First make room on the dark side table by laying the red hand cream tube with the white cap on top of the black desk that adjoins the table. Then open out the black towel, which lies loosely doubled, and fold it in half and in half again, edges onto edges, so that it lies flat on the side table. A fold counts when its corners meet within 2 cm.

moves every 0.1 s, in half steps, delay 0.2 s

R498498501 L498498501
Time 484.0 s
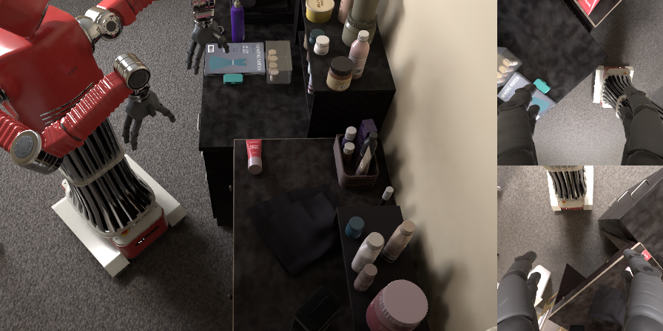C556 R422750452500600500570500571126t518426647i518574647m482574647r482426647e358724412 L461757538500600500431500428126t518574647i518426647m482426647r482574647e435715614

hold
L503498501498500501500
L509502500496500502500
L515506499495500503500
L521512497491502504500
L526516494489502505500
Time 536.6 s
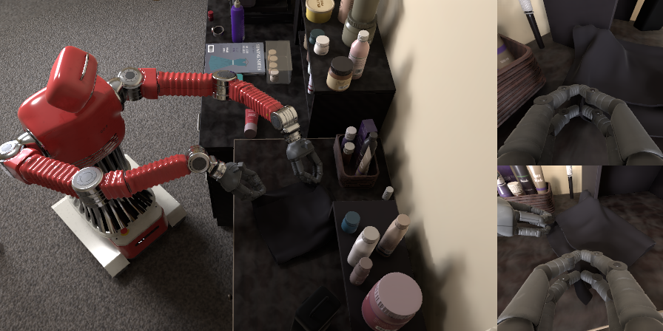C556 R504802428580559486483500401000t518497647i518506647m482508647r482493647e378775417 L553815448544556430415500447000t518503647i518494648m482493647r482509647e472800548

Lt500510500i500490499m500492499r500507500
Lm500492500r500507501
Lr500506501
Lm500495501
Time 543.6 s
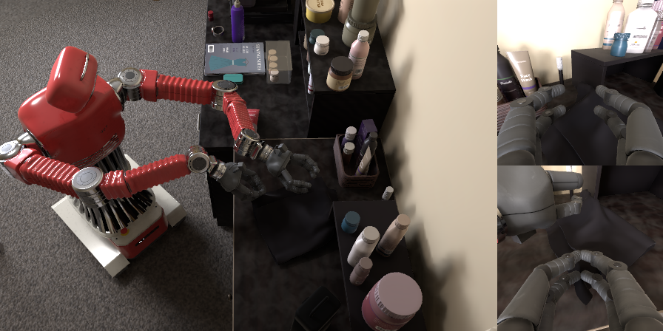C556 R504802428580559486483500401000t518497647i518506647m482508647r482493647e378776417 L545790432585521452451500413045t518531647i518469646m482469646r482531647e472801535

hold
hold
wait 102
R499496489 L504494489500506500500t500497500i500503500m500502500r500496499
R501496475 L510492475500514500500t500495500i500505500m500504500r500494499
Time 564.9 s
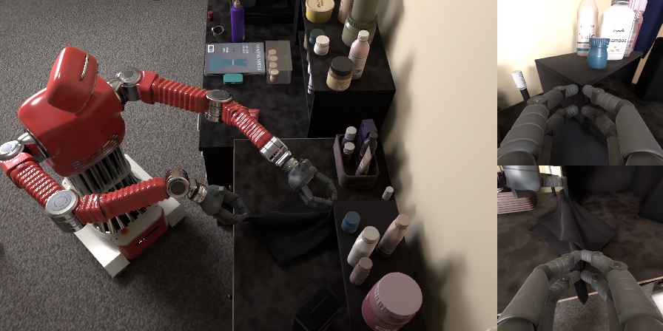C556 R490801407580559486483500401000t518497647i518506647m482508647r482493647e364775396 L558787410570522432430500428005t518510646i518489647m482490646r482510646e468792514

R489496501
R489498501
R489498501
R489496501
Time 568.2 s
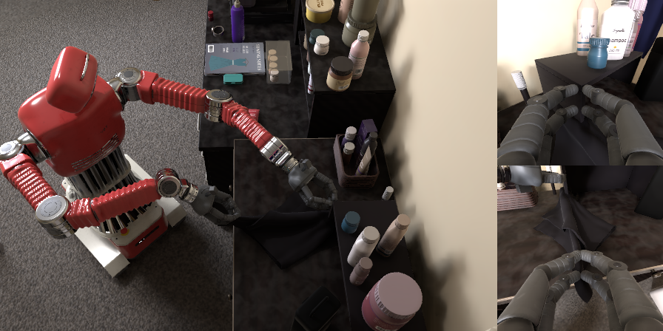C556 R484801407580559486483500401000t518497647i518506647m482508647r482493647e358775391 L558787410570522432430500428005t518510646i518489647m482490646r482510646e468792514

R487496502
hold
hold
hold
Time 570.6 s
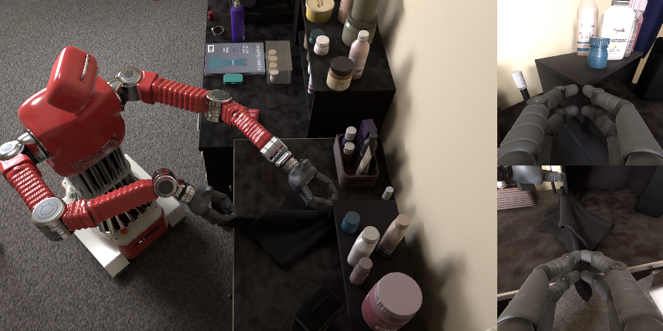C556 R481801407580559486483500401000t518497647i518506647m482508647r482493647e356774389 L558787410570522432430500428005t518510646i518489647m482490646r482510646e468792514

R487496502
R487494500
R487494500
R485496501
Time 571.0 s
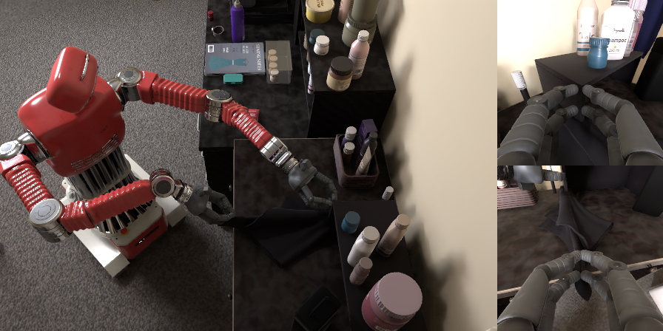C556 R479801407580559486483500401000t518497647i518506647m482508647r482493647e355774388 L558787410570522432430500428005t518510646i518489647m482490646r482510646e468792514

R485496501
R487496500
R489494501
hold
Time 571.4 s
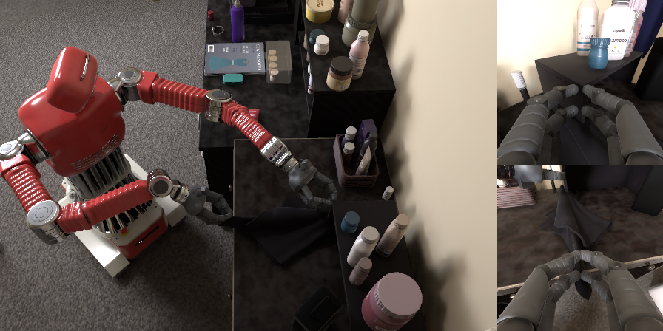C556 R477801407580558486483500401000t518497647i518506647m482508647r482493647e353774387 L558787410570521432430500429006t518511647i518489647m482490646r482510646e468792514

hold
Lt500498500
hold
hold
hold
hold
hold
Lt500498499
hold
Lt500497499
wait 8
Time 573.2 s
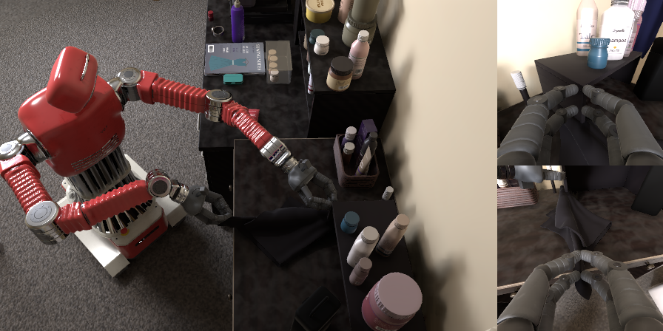C556 R477801407580558486483500401000t518497647i518506647m482508647r482493647e353774386 L558787409570521432430500429006t518511647i518489647m482490646r482510646e468792514

Lt501497499
hold
hold
hold
hold
Lt500497499
hold
hold
hold
hold
Lt499497499
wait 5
Lt501497499
hold
hold
hold
R515496499
R534498497
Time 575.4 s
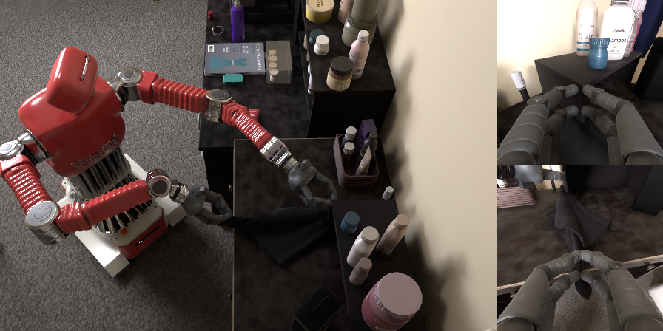C556 R477801406580558486483500401000t518497647i518506647m482508647r482493647e353774386 L558787409570521432430500429006t519511647i518489647m482490646r482510646e468792514

R543500497
R541498494
R532498483 L503498501
R498496501i500464475 L498496501
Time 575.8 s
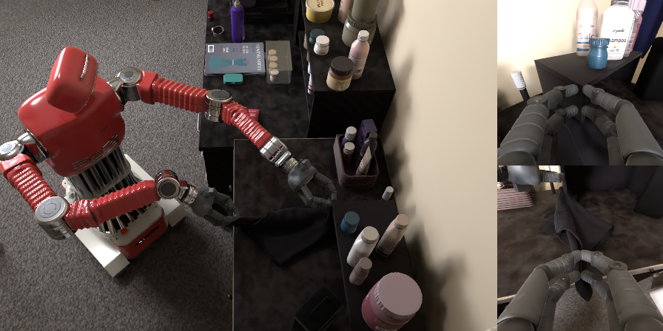C556 R485802405580559486483500401000t518497647i518506647m482508647r482493647e358775391 L558787409570521432430501429005t519511647i518489647m482490646r482510646e468792514

Rt500520488i500469480m500469481r500530482
R501498502t500508495i500484491m500483492r500515492 Lt500498500
Rt500497499i500499498m500497498r500502499
Rt500496500i500502499m500500499r500499500
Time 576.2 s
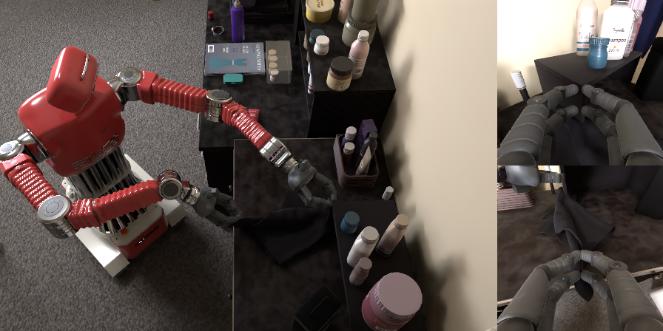C556 R485802405580559486483500401000t518497647i518506647m482508647r482493647e359775392 L558787409570521432430500429005t519510646i518489647m482490646r482510646e468792514

hold
Rr500501499
Rm500498499 Lt499499500
hold
Rm500497499r500502499
Lt500499499
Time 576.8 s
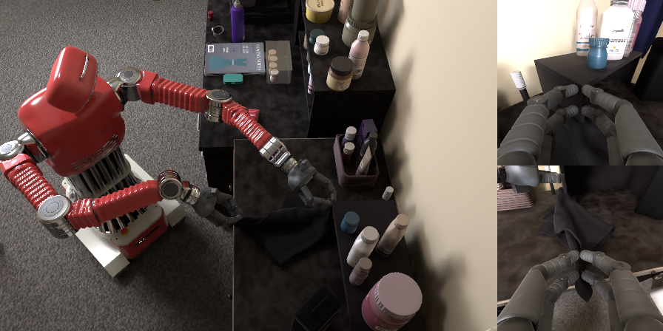C556 R485802405580559486483500401000t518492647i518508646m482509647r482490647e360775392 L558787409570521432430500429005t518510647i518489647m482490646r482510646e468792514

Rr500503498
Rt500498500i500501500m500499499r500502498
R507502501t500495500i500505500m500503499r500498498 Lt501499499
R513508500t500498500i500502500m500500499r500501499
R513510500t500496500i500504500m500504500r500497499
R507504501t500498500i500502500m500503501r500497501 Lt500499500
R504502503t500495500i500505500m500506501r500494501
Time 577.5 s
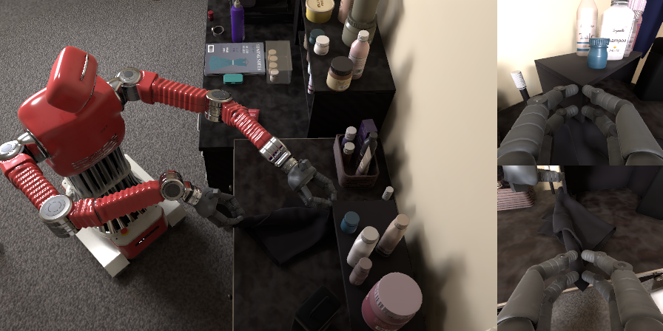C556 R487803405580559486483500401006t518489647i518511646m482510646r482490645e361776393 L558787409570521432430500428005t519510646i518489647m482490646r482510646e468792514

R505504502t500499500i500502500m500502500r500498501
R512502501499500498500t500496500i500504500m500504500r500495501
R519500502500500496500t500499500i500502500m500501500r500498500
R521498503499502494500t500495500i500505500m500505500r500495500
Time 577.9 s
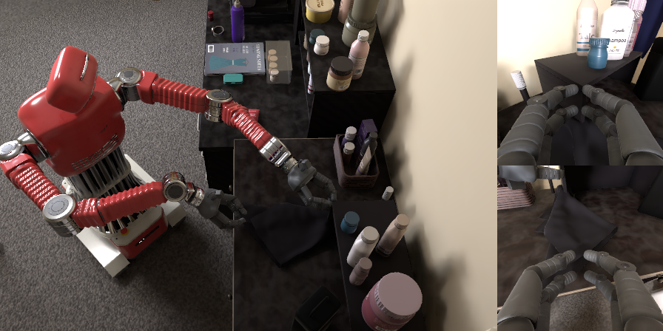C556 R489805405580559486483500401013t518485647i518514646m482514647r482486646e362777394 L558787409570521432430500428005t519511646i518489647m482490646r482510646e468792514

R521498503499502494500t500499500i500501500m500502500r500499500
R521498503499500494500t500496500i500504500m500505500r500496500
R523498502499500494500t500499500i500501500m500502500r500499500
R529500504498502492500t500496500i500505500m500505500r500495500
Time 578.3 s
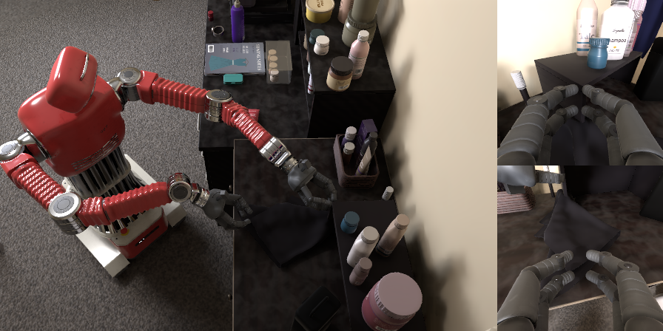C556 R493805406582556486482500402019t518482647i518518646m482517646r482482646e365779397 L558787409570521432430500428005t519510647i518489647m482490646r482510646e468792514

R533502504498502492500t500499500i500502500m500501500r500498500
R533504504499502494500t500496500i500505500m500504500r500495500
R532504502499502494500t500499500i500501500m500501500r500499500
R533504504498500492500t500496500i500504500m500504500r500496500
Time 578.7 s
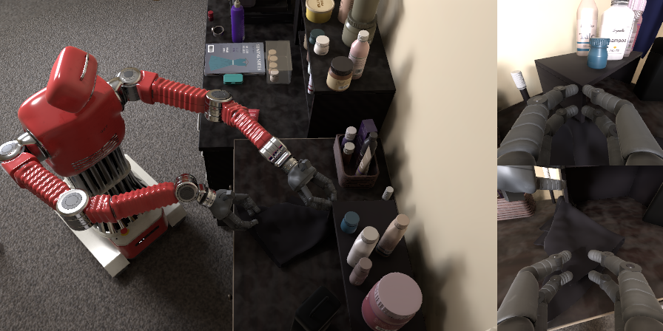C556 R500806406584551485482501402025t518479647i518521647m482521646r482479646e369781401 L558787409570521432430500428005t519511647i518489647m482490646r482510646e468792514

R534504502498500492500t500499500i500501500m500501500r500499500 Lt499500500
R534504502497502493500t500496500i500504500m500504500r500496500
R530502503497502493500t500493500i500507500m500507500r500493500
R519500502t500490500i500510500m500510500r500490500
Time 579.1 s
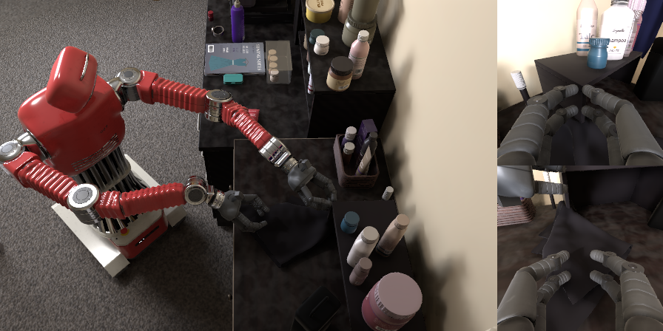C556 R507807406587547484481501402031t518476647i518524647m482524647r482476647e375784408 L558787409570521432430500428005t518510647i518489647m482490646r482510646e468792514

Rt500489500i500511500m500512500r500489500 Lt501499500
Rt500489500i500512500m500512500r500488500
Rt500489500i500512500m500512500r500488500
Rt500489500i500512500m500512500r500488500
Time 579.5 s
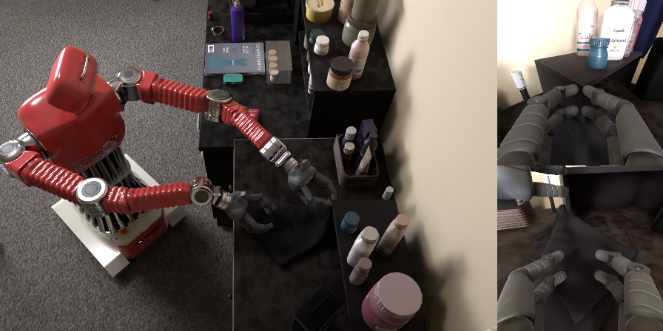C556 R512808407588544483481500402049t518467647i518532647m482533647r482468647e378786414 L558787409570521432430500428006t518511647i518489647m482490646r482510646e468792514

Rt500489500i500511500m500511500r500489500
Ri500508500r500492500
hold
hold
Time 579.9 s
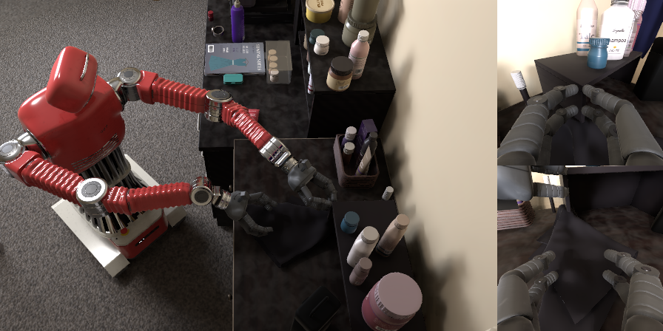C556 R512808407588544483481500402077t518453647i518546647m482546647r482454647e378786414 L558787409570521432430500429005t519511647i518489647m482490646r482510646e468792514

R498506501t500506500i500496500m500496500r500504500
R498514501t500507500
R497518499m500495500r500505500
R497518499i500495500m500495500r500505500
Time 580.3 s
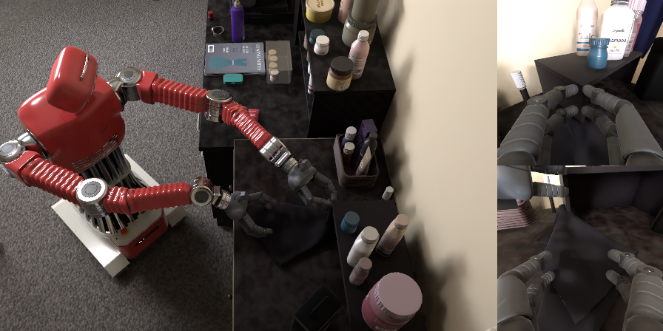C556 R512809407588544483481500402084t518450647i518550647m482550647r482450647e378786414 L558787409570521432430500429006t519511647i518489647m482490646r482510646e468792514

R498514501i500495500m500495500r500505500
R501508502m500496500r500505500
R500508500t500502500i500497500
R498510501i500496500m500496500r500504500 Lt500499499
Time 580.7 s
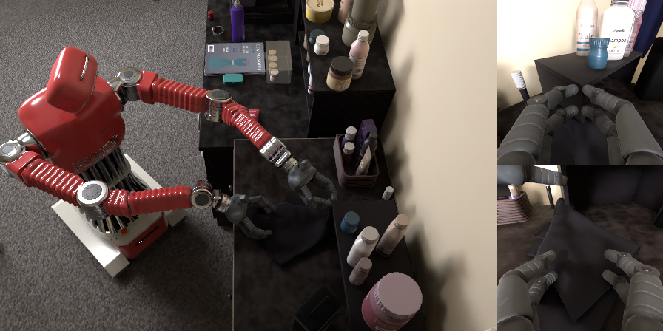C556 R512813406588544483481500402072t518456647i518544647m482544647r482455647e378788413 L558787409570521432430500428006t519511647i518489647m482490646r482510646e468792514

Rt500508499i500488499m500488499r500512499
Rt500502500i500499500m500499500r500503500
Ri500502500
R499506498m500506500
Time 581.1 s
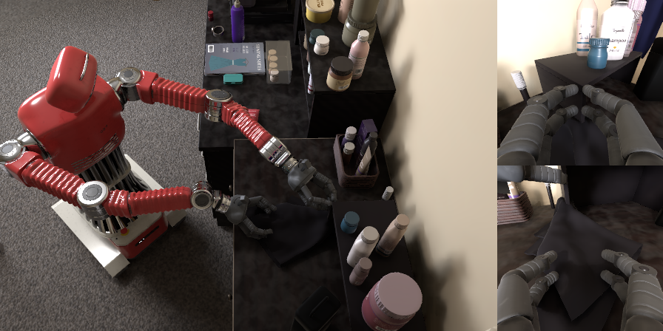C556 R512814407588544483481501402064t518459647i518539647m482540647r482457647e378789413 L558787409570521432430500428006t519511646i518489647m482490646r482510646e468792514

hold
Rt500499500m500504500r500502500
Rt500503500i500498500m500498500r500503500
Rt500502500i500497500m500497500 Lt500499500
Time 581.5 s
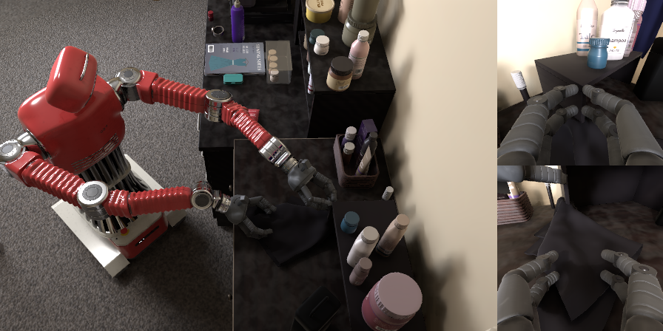C556 R512814407588544483481501402065t518459647i518540647m482541646r482458646e378789413 L558787409570521432430500428006t519511646i518489647m482490646r482510646e468792514

Rt500507499i500490499m500489499r500511499
Rt500501500i500499500m500498500r500503500
Rt500503500i500498500m500496500r500505500
Rt500503500i500497500m500497500r500504500
Rt500501500i500499500m500499500r500501500
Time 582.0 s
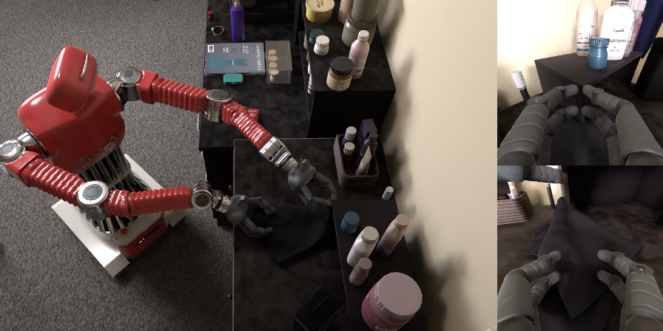C556 R512814407588544483481501402055t518464647i518535646m482536646r482460646e378789413 L558787409570521432430500428005t518511646i518489647m482490646r482510646e468792514

Rt500501500m500499500r500504500
Rt500502500i500498500m500496500r500505500
Rt500503500i500497500
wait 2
Rr500500501
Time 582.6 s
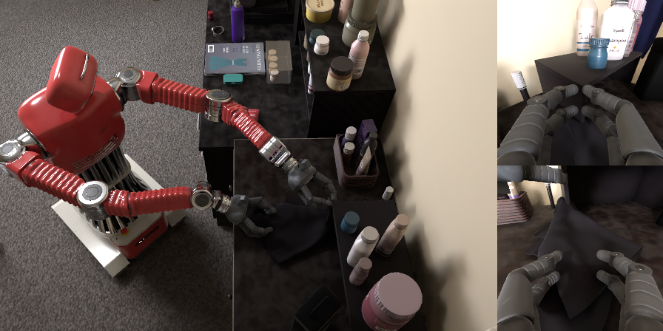C556 R512814407588544483481501402049t518467647i518533646m482534646r482459646e378789413 L558787409570521432430500428005t518511647i518489647m482490646r482510646e468792514

Rt500504499i500494499m500494499r500507500
Rt500501500i500499500m500499500r500501500
Ri500501500r500505500
Rt500501500i500500501m500498500r500508500 Lt500499500
Rt500502500r500511500
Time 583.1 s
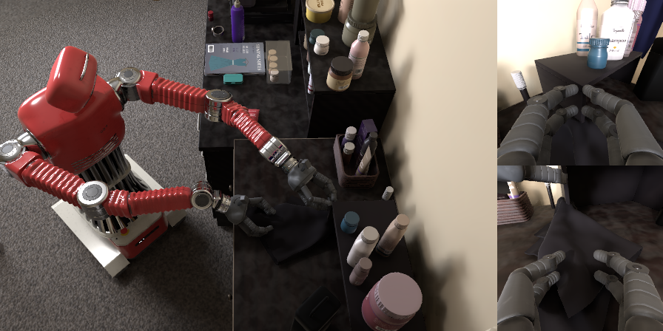C556 R512814407588544483481501402043t518470646i518529646m482531646r482459646e378789413 L558787409570521432430500428005t518511647i518489647m482490646r482510646e468792514

Ri500498500m500497500r500512500
Rt500504499i500494498m500494499r500506499
Rt500500501i500499500m500500501r500499500
Rt500501500i500498500m500498500r500503500
Rt500506499i500491498m500491498r500513499
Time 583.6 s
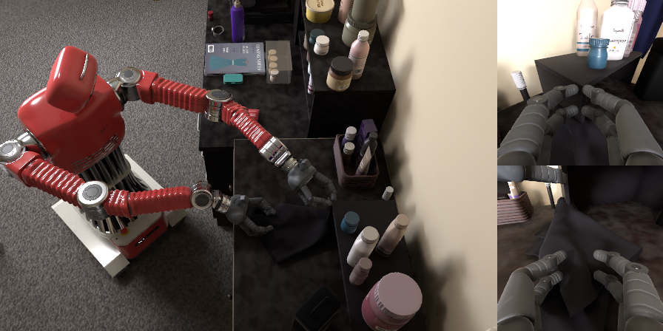C556 R512814407588544483481501402039t518472646i518528646m482529646r482464647e378789413 L558787409570521432430500428005t518511647i518489647m482490646r482510646e468792514

Rt500499500i500501500m500500501r500502500
Rt500501500i500500501m500498500r500500501
Rt500502500i500498500m500497500r500505499
Rt500500501i500501500m500500501r500501500
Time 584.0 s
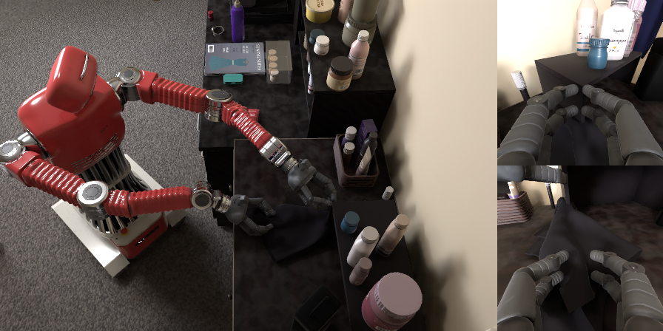C556 R512814407588544483481501402029t518476646i518522645m482524646r482466646e378789413 L558787410570521432430500428005t518511647i518489647m482490646r482510646e468792514

Rt500501500i500500501m500500501r500504500
Ri500502500r500507500
Ri500501500r500511500
Rt500506498i500491497m500490497r500509498
Rt500500501i500500501m500498499r500499500
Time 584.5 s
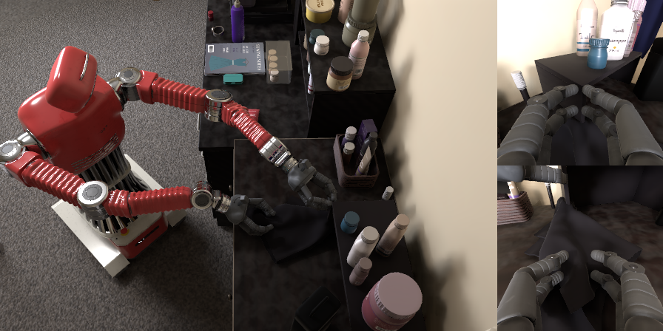C556 R512814407588544483481501402032t518476646i518524647m482525647r482466647e378789413 L558787410570521432430500428005t518511647i518489647m482490646r482510646e468792514

Rt500502501i500498501m500497500r500498500
Rt500506499i500491498m500489497r500514498
Rt500501500i500499500m500501501r500500501
Rr500503500
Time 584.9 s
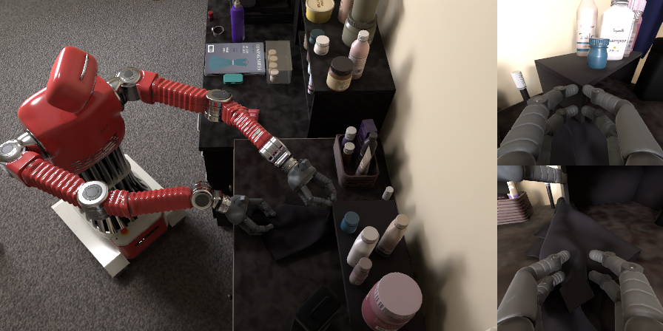C556 R512814406588544483481501402028t518478647i518522647m482521646r482467646e378789413 L558787409570521432430500428005t518511647i518489647m482490646r482510646e468792514

Rt500504499i500495499m500495499r500507499
Rt500500501i500501500m500501500r500501500
Rt500502500i500499500m500499500r500504500
Rt500503499i500496499m500495499r500507499
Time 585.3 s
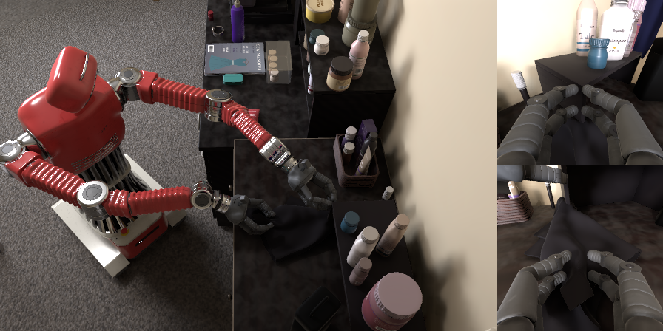C556 R512814407588544483481501402019t518482646i518517646m482518646r482470646e378789413 L558787409570521432430500428005t518511647i518489647m482490646r482510646e468792514

Rt500512495i500484494m500483494r500519495 Lt500500499
Rt500500501i500501501m500500501r500502500
Rt500502500i500497500m500496499r500507499
Rt500493503i500510504m500508503r500503502
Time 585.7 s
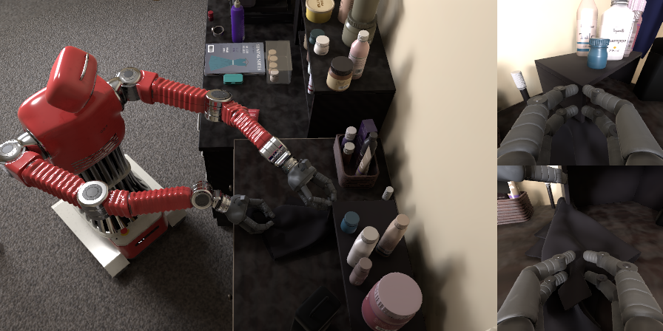C556 R512814407588544483481501402004t518489644i518509643m482511644r482475645e378789413 L558787410570521432430500428006t518511646i518489647m482490646r482510646e468792514

Rt500499501i500502502m500502502r500501501
Rr500504501 Lt500499500
Rr500507500
Rt500501500r500510500
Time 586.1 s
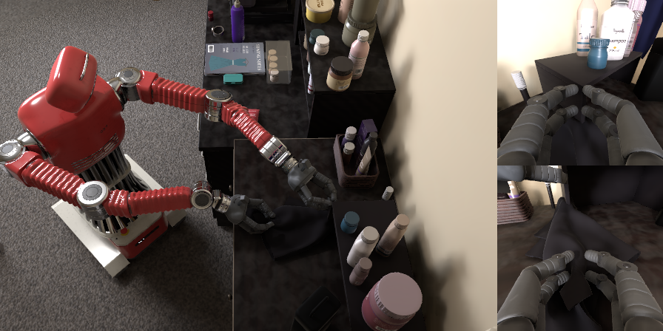C556 R512814407588544483481501402014t518484647i518515647m482515647r482475646e378789413 L558787410570521432430500428006t518511646i518489647m482490646r482510646e468792514

Rt500503499i500495498m500495498r500504499 Lt500499501
Rt500501500i500501500m500499500r500501500
Rt500504498i500493497m500492497r500508497
Rt500499501i500501501m500499500r500502500
Rt500502501i500499501m500498500r500501500
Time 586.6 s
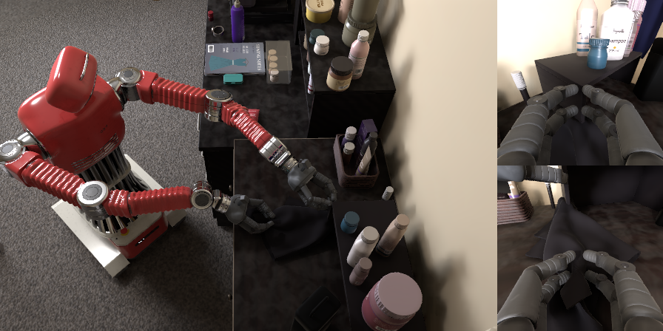C556 R512814407588544483481501402009t518487646i518512646m482514646r482477647e378789413 L558787409570521432430500428005t518510647i518489647m482490646r482510646e468792514

Rt500506498i500491497m500489496r500513496
Rt500501500i500501501m500499500r500501500
Rt500501500i500499500m500498500r500503500 Lt500500499
Rt500506498i500492497m500489496r500514496
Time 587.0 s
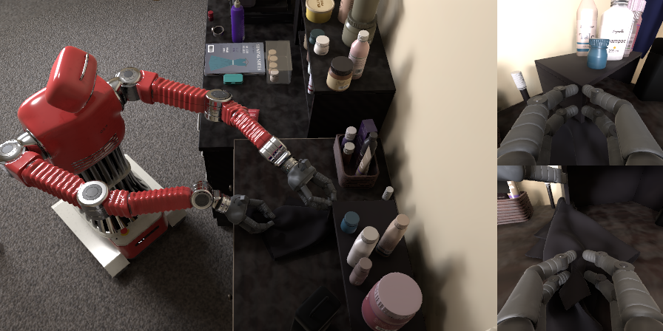C556 R512814407588544483481501402005t518489646i518510646m482512646r482477647e378789413 L558787410570521432430500428005t518510647i518489647m482490646r482510646e468792514

Rt500499500i500499500m500499499r500502499
Rt500506498i500491497m500489496r500512497
Rt500500501i500499500m500497499r500505499
Rt500507497i500492496m500488495r500514496
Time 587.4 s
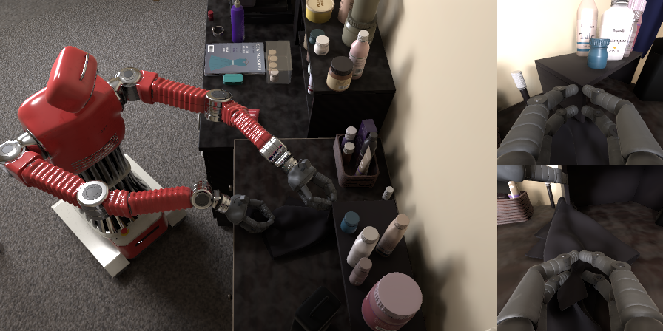C556 R512814407588544483481501402000t518492645i518506645m482510646r482478646e378789413 L558787410570521432430500428006t518511646i518489647m482490646r482510646e468792514

Rt500499501i500502502m500502501r500499500
Rt500503501i500499502
Rt500502501
Rt500504500i500496500
Rt500506499i500494499
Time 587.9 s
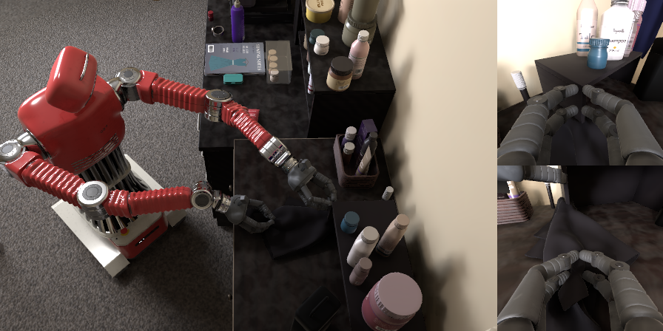C556 R512814406588544483481501402000t518492647i518507647m482511646r482476646e378789413 L558787409570521432430500428006t518511646i518489647m482490646r482510646e468792514

Ri500494499r500499500
Rt500507499i500494499
Rt500510495i500485493m500488495r500512497
Rt500519489i500472483m500475487r500526490 Lt500500501
Rt500526483i500461473m500465479r500537483
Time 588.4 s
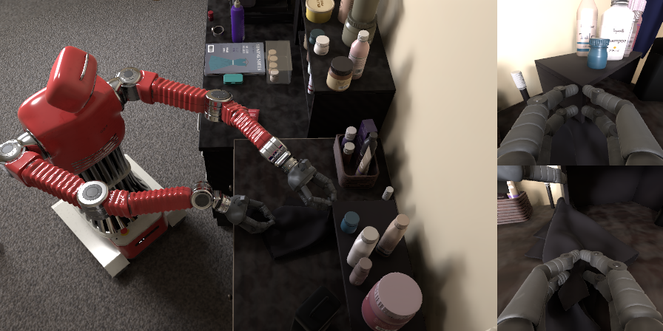C556 R512814406588544483481500402000t518494648i518507649m482511646r482476646e378789413 L558787409570521432430500428005t518511646i518489647m482490646r482510646e468792514

Rm500469481
Ri500463474
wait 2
R499492498 Lt500499499
R498480496
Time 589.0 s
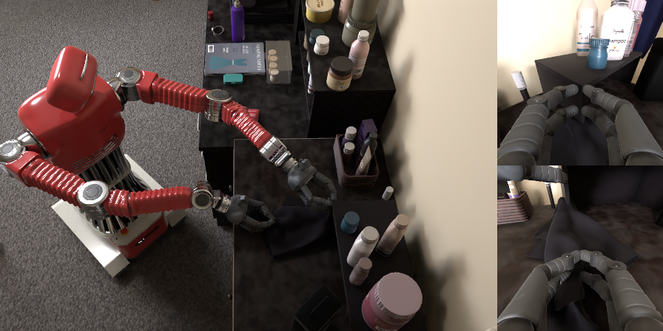C556 R512814407588544483481501402000t518496647i518506648m482505644r482480645e378789413 L558787410570521432430500428006t518511647i518489647m482490646r482510646e468792514

R495472498
R490468498
R490468498
R489474496
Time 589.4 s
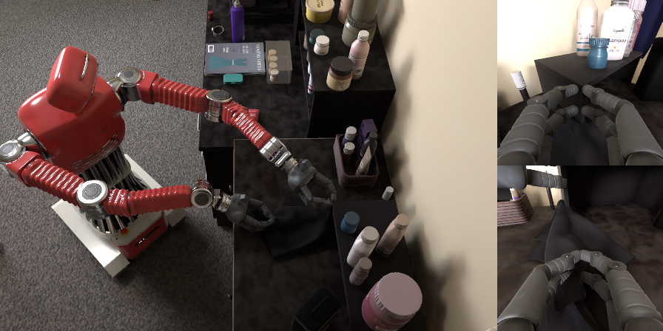C556 R512811406588544483481500402000t518496647i518506648m482505644r482481645e378787413 L558787409570521432430500429005t518510646i518489647m482490646r482510646e468792514

R488482497
R487490500
R487494500
R487494500
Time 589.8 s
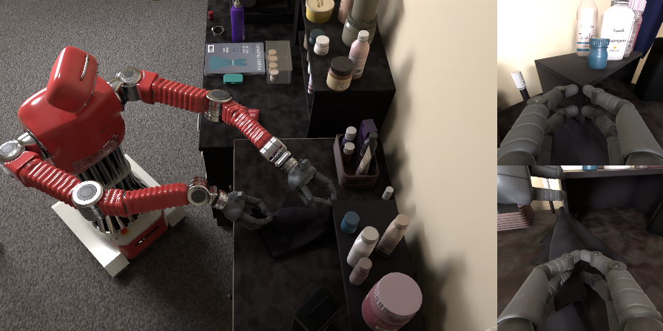C556 R509806405588544483481500402000t518496647i518506648m482505644r482481645e376784410 L558787409570521432430500429005t518511646i518489647m482490646r482510646e468792514

R485494501
R485494501
R484492499
R485492501
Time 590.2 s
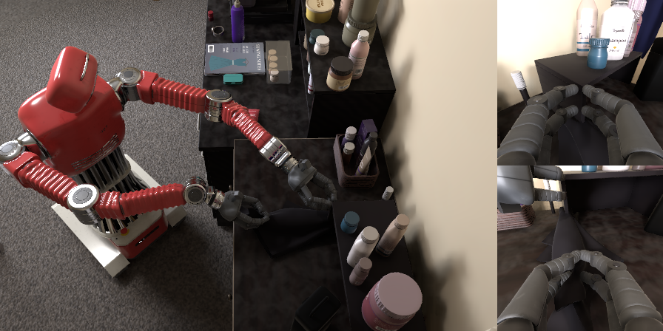C556 R507805405588544483481500402000t518496647i518506648m482505645r482481645e373784406 L558787409570521432430500429006t518511646i518489647m482490646r482510646e468792514

R487494500
hold
hold
Rm500471481
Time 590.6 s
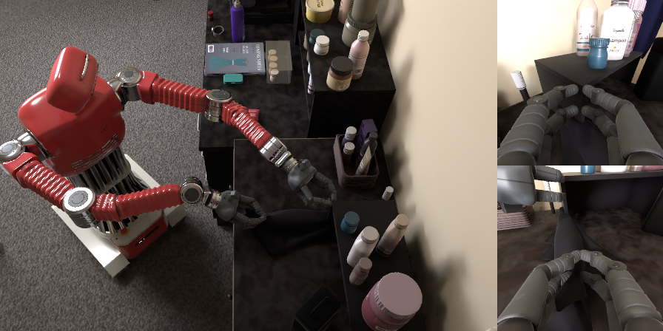C556 R505804405588544483481500402000t518496647i518506648m482505645r482481645e371783404 L558787409570521432430500429005t518511646i518489647m482490646r482510646e468792514

hold
R492496502
R487496502
R487496500 Lt500500501
R487496500
R485496501 Lt500499500
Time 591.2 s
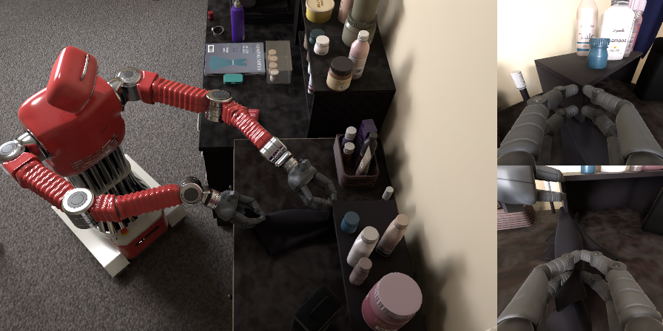C556 R504805405588544483481500402000t518496647i518506648m482505645r482481645e371783403 L558787409570521432430500429006t518511646i518489647m482490646r482510646e468792514

R485496501
R485496501
R484496499
R483496497 Lt500497499
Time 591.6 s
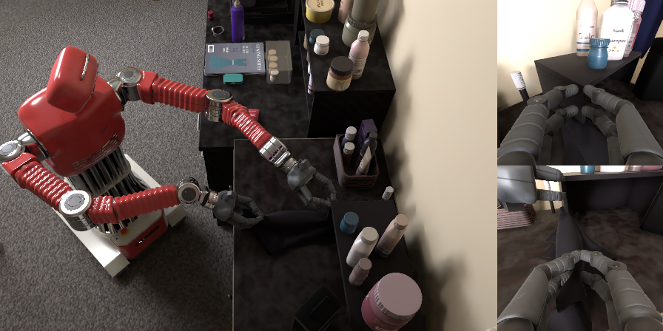C556 R502805405588544483481500402000t518496647i518506648m482505645r482481646e369783401 L557787409570521431430500429007t518512647i518489647m482490646r482510646e468792514

R484496499i500462474 Lt500496499
R488496499501500502500 Lt500495499
Lt500494499
hold
